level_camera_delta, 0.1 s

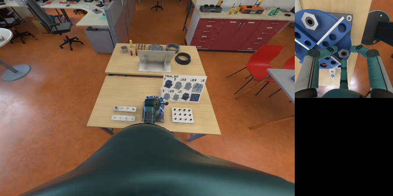R 55 766 351, 0 100 0, -50 0 -87, 39, tips 0 -28 152, 24 14 152, -24 14 153. Camera 964, 0 85 53, 100 0 0

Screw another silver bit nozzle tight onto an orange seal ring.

R500500501500500500498t500503500i498499500m502498500
